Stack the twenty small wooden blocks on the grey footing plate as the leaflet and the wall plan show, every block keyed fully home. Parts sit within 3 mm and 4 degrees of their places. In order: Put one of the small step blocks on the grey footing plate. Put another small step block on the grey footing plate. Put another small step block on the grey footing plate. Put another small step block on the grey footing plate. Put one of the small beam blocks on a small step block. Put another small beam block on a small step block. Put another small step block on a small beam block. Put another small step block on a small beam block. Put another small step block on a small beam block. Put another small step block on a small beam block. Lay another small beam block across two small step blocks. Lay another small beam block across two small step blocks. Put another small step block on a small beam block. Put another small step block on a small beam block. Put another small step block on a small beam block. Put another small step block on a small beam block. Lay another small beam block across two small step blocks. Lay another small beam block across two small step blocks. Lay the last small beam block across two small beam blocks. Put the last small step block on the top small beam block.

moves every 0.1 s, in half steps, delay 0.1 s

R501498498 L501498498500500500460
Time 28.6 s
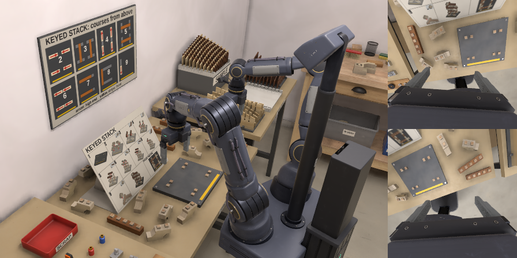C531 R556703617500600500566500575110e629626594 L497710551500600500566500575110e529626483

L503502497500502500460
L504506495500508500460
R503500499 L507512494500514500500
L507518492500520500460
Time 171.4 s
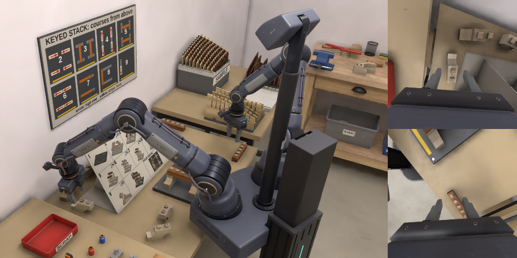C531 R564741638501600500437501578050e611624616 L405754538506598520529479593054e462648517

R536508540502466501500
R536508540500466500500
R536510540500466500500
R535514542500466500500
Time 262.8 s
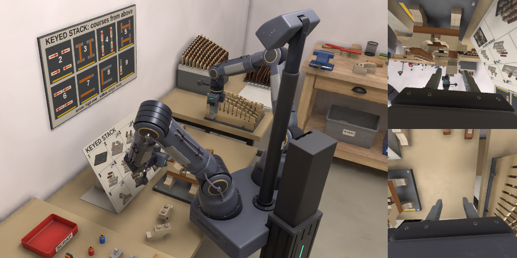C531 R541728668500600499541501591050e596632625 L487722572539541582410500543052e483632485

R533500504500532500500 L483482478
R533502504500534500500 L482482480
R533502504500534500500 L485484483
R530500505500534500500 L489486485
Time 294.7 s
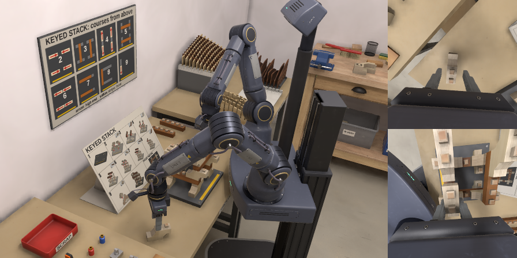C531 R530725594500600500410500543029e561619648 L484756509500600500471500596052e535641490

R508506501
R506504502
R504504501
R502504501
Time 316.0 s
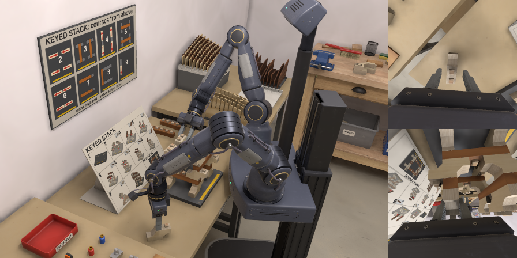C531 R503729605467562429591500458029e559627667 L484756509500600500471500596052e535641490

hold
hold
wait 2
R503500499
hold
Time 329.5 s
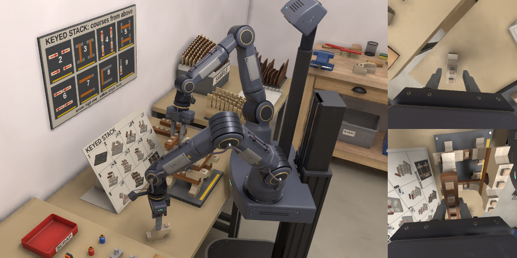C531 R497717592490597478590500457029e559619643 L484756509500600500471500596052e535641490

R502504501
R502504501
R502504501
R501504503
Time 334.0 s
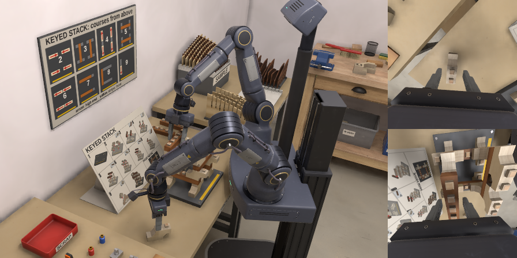C531 R497720592490597478590500457050e557619641 L484756509500600500471500596052e535641490

R503466510500498500500
R506452517502494501500
R508450535502486501500
R509458559504478500500
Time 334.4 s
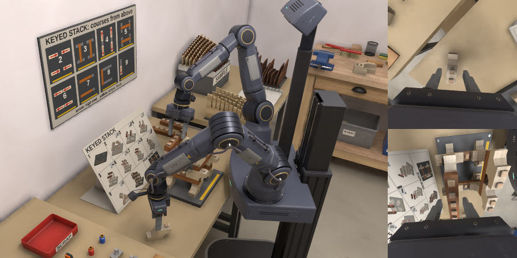C531 R497713595490597479591500458050e561618644 L484756509500600500471500596052e535641490

R507474576504470500500
R507490580504466500500
R509500576507468498500
R506500573506468500500
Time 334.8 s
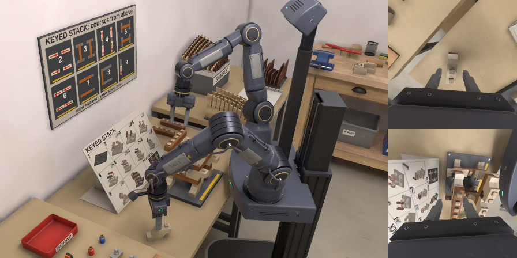C531 R498707609495598480598501479050e567618650 L484756509500600500471500596052e535641490

R503500574506466500500
R504500577507466498500
R505502575506466500500
R504504577506466500500
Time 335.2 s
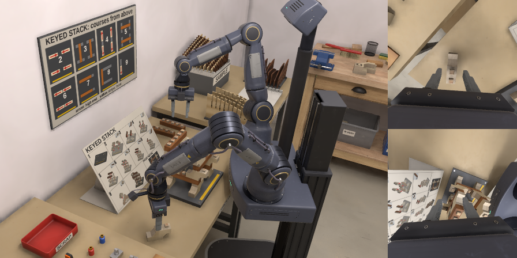C531 R499707626500599484600501504050e569618654 L484756509500600500471500596052e535641490

R504508577506466500500
R499516573506468500500
R493526572506468500500
R484534569506466502500
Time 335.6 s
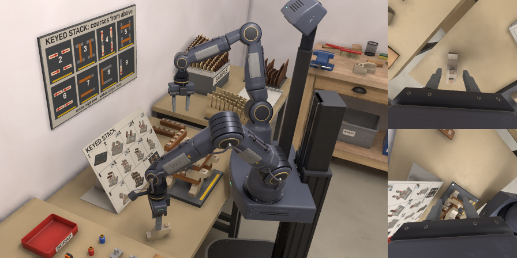C531 R499710643503599488596501529050e569619656 L484756509500600500471500596052e535641490

R477542570505466504500
R474552565505468504500
R471558564503468503500
R470560565503466503500
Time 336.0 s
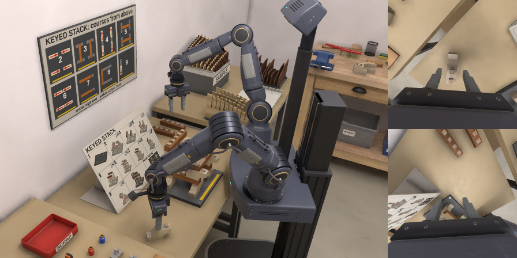C531 R495718656503600492587501549050e561622658 L484756509500600500471500596052e535641490

R470558565505466504500
R470558565505468504500
R471556564503468503500
R472556564503466503500
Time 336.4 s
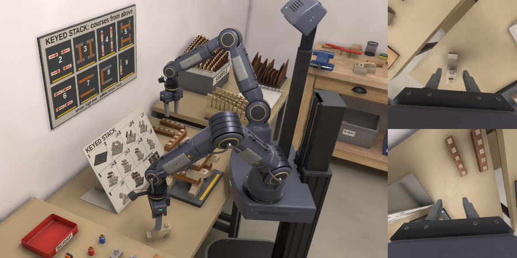C531 R487732672503600496570501572050e549629662 L484756509500600500471500596052e535641490

R471556562505468504500
R468556558505470504500
R469560552503474503500
R476564544503480503500
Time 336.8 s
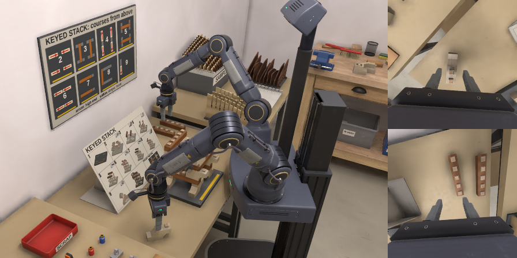C531 R481745685502600499550500586050e540639669 L484756509500600500471500596052e535641490

R483562532501488503500
R489554522501492503500
R494540515
R497524507
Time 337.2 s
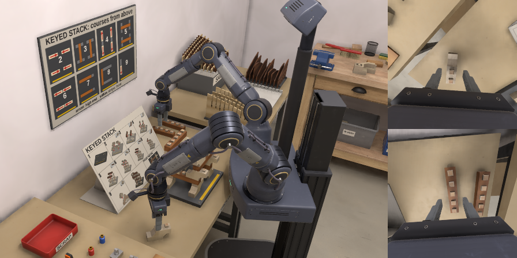C531 R476759693501600499540500592050e533650674 L484756509500600500471500596052e535641490

R499512502
hold
hold
R503498499
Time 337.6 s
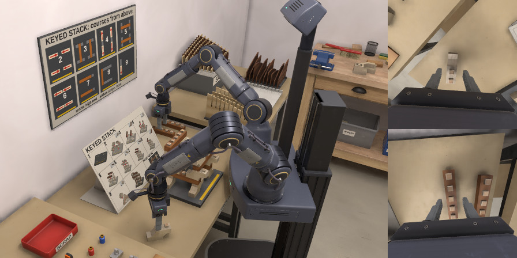C531 R475763694500600500540500592050e531652674 L484756509500600500471500596052e535641490

hold
R503500499
R501502498
R501506498
R501508498
R501510498
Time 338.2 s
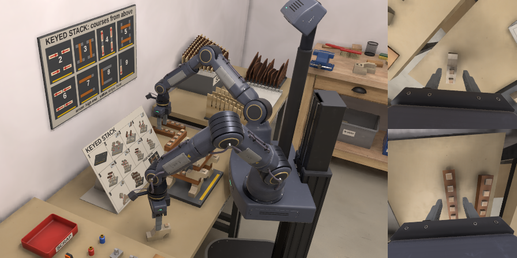C531 R475763694500600500540500592050e531653674 L484756509500600500471500596052e535641490

R501510498
R501510498
R500508500
R500508500
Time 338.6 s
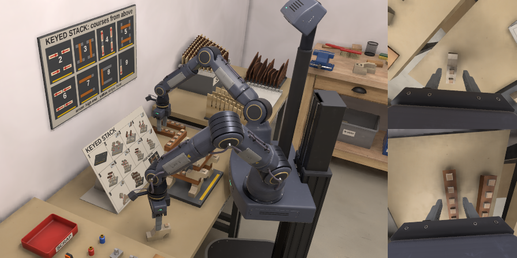C531 R475766694500600500540500592050e530654675 L484756509500600500471500596052e535641490

R501510498
R503510499
R503510499
R503510499
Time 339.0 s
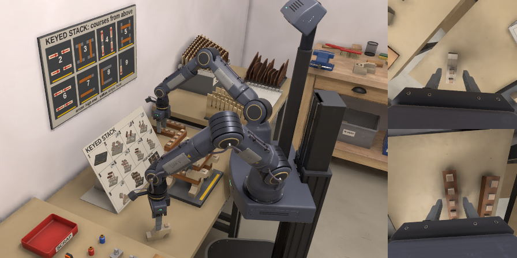C531 R475769694500600500540500592050e529656675 L484756509500600500471500596052e535641490

R502510501
R502508501
R502508501
R502506501
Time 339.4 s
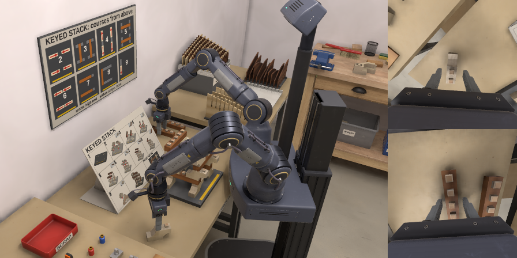C531 R475771694500600500540500592050e528657675 L484756509500600500471500596052e535641490

R502504501
hold
hold
R503498499500500500460
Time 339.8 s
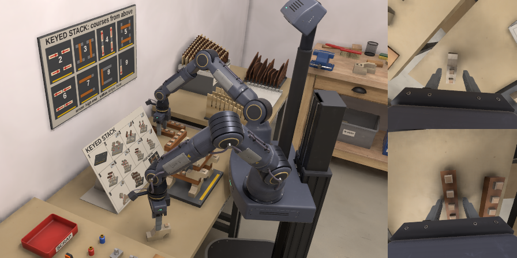C531 R475772694500600500540500592050e528658675 L484756509500600500471500596052e535641490

R503498499500500500460
R503498499499500502460
hold
R500498500500500500460
R500500500500500500468
hold
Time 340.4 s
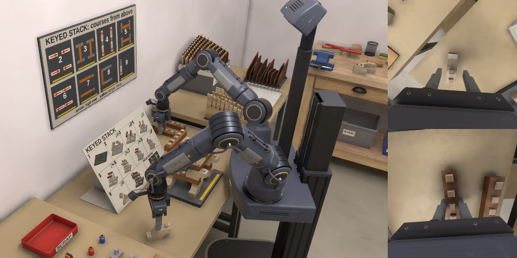C531 R475772694500600500540500592029e528658676 L484756509500600500471500596052e535641490

hold
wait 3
R503488497
R505472493
R508454490500498500500
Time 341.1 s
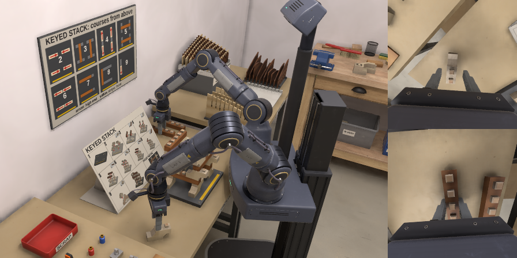C531 R475772694500600500540501592029e528657676 L484756509500600500471500596052e535641490

R515438484500494500500
R523428475500488500500
R532424463500482500500
R541432452500476500500
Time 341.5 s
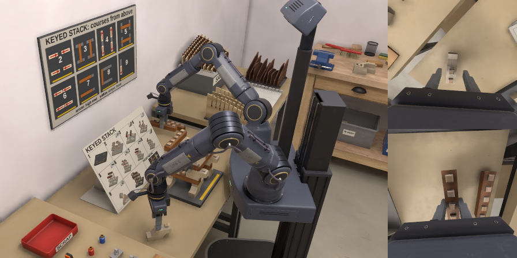C531 R478759690499600500535501594029e534648673 L484756509500600500471500596052e535641490

R547438446501470498500
R550442444501468498500
R554446444498466499500
R554448444498466499500
